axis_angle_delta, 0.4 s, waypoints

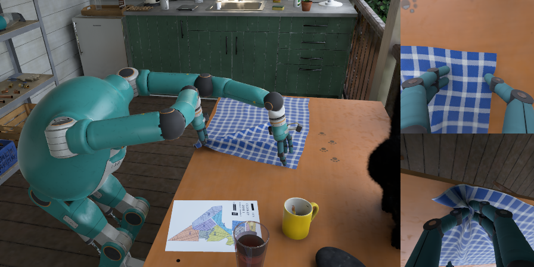R 431 179 30, 17 19 -97, -32 94 12, 0, tips 0 -4 142, 12 11 146, -12 10 146. L 764 148 18, 27 0 -96, -14 -99 -4, 64, tips 0 40 145, 12 -40 146, -12 -42 146. Camera 736 -1013 783, -22 83 -50, 97 24 -4

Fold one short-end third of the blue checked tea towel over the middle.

right position: 0.1 0.0 0.0; thumb: 0.0 0.7 -0.3; index: 0.0 -0.9 -0.4; middle: 0.0 -0.9 -0.4
left position: 0.0 0.5 -0.6; rotation: 0.90 0.43 0.09 1.0; gripper: 0.4; thumb: 0.0 -3.0 -0.7; index: 0.0 2.4 -0.4; middle: 0.0 2.7 -0.4
